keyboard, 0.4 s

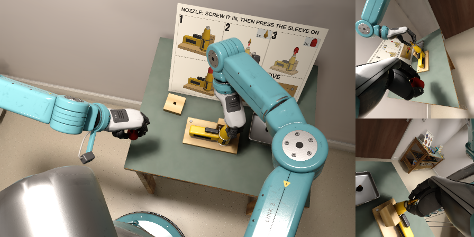R 147 815 295, 0 100 0, 20 0 -98, 13, tips 15 31 124, 24 60 126, 7 59 126. L -117 796 264, 0 100 0, -93 0 -37, 19, tips 15 -28 124, 23 -63 126, 7 -62 125. Base. Camera 975, 0 93 36, 100 0 0

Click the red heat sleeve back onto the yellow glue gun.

R> e24 x13 thumb 2 11 -4 index -2 -4 -1 middle -1 -5 -3 L> x15
